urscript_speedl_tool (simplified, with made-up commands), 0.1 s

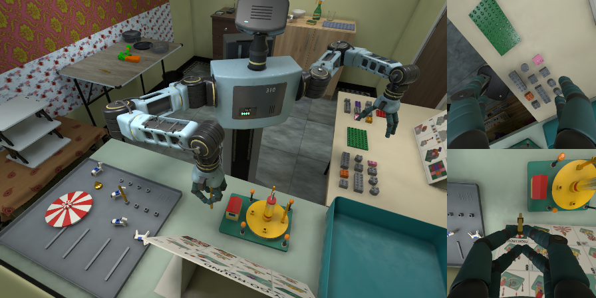R -38 574 407, -1 100 1, 95 1 -32, 2, tips 19 -11 130, 19 7 130, -19 6 130, -19 -5 130. L 640 598 783, -1 100 0, 54 0 -84, 112, tips 19 66 131, 19 -66 131, -19 -66 131, -19 66 131. Base. Camera 1575, 0 69 73, 100 -1 0

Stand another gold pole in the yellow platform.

right: speedl(in_tool([0.017, 0.234, 0.002, 0.02, 0.05, -0.08]), a=5)
right: rq_move(255)
right: set_thumb([0.000, 0.000, 0.000])
right: set_index([0.000, 0.000, 0.000])
right: set_middle([0.000, 0.000, 0.000])
right: set_ring([0.000, 0.000, 0.000])
left: speedl(in_tool([0.002, 0.004, 0.002, 0.00, 0.00, 0.00]), a=5)
left: rq_move(0)
left: set_thumb([0.000, 0.000, 0.000])
left: set_index([0.000, 0.000, 0.000])
left: set_middle([0.000, 0.000, 0.000])
left: set_ring([0.000, 0.000, 0.000])
set_base([0.000, 0.000, 0.00])
